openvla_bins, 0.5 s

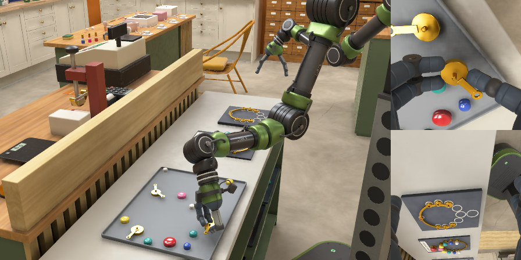R 390 -296 2172, -8 98 17, 95 13 -30, 126, tips 0 -75 146, 12 74 147, -12 74 147. L 41 283 1222, 0 91 41, 40 37 -84, 22, tips 0 20 129, 12 -19 131, -12 -19 130. Base. Camera 1608, 0 -91 -41

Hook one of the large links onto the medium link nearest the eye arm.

128 128 128 128 128 128 255 128 128 128 128 128 128 128 128 128 144 92 169 129 161 142 14 128 128 128 128 128 128 128 128 128 128 128 128
